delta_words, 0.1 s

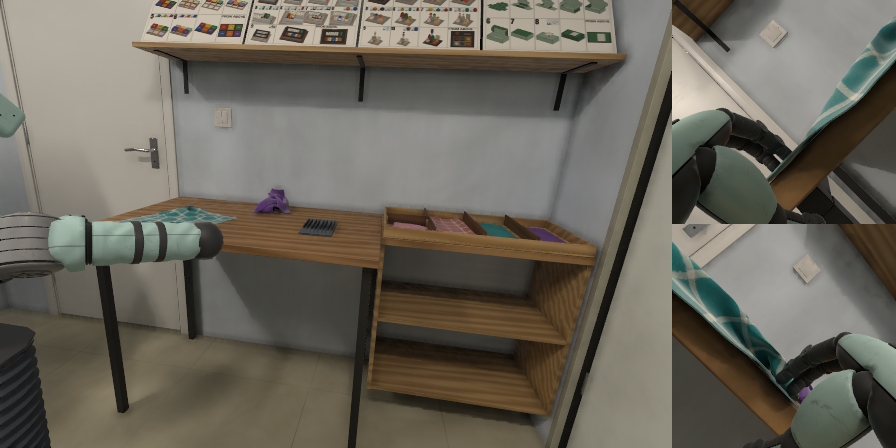R -559 370 1001, 12 69 72, 10 -73 68, 52, tips 13 7 105, 18 72 105, 4 72 105. L -814 370 1038, 18 69 70, -17 73 -66, 48, tips 13 -10 104, 18 -70 105, 3 -70 105. Base. Camera 1158, 2 27 96, 100 -6 0

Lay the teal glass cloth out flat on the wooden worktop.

R up 3 away 2 tipaway 0 close 14t500509500i500495500m500495500 L up 3 away 3 tipright 1 close 8t500497500i500505500m500505500 B500500500
